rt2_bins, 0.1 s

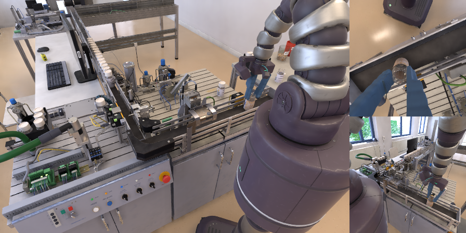R 138 -459 994, 4 -2 -100, 86 51 3, 36. Camera 219 498 1604, 24 -73 -64, -95 -31 -1

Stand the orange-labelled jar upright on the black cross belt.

0 128 129 128 128 128 128 137
